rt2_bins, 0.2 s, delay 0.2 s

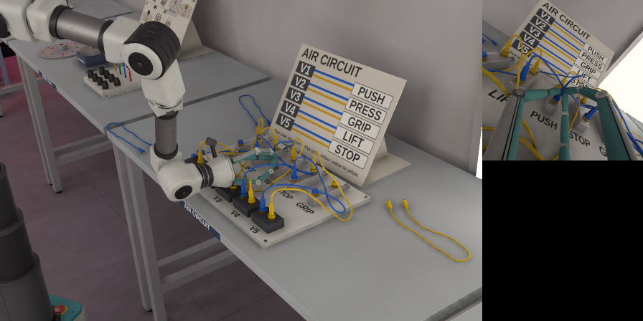R 348 -710 66, 85 -52 -13, -52 -86 5, 5, tips 0 -11 197, 9 5 198, 1 6 197. Base. Camera -1042 -1351 902, 78 41 -48, 43 -90 -7

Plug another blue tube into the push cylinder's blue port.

0 128 128 129 128 128 128 211 128 126 130 131 130 131 125 130 130 128 128 128
